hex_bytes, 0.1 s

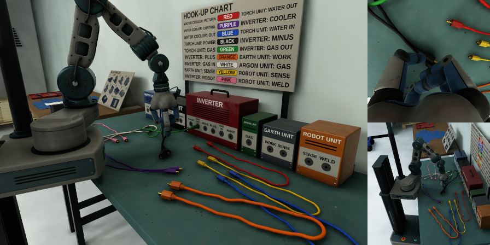R -73 295 898, 8 100 2, 15 1 -99, 26, tips 0 -22 157, -13 0 126, 0 22 157, 24 0 96. Base. Camera 391, -1 28 96, 100 2 0

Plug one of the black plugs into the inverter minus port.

7F78068007E5806986D75800800800800800800800800800800800800800800800
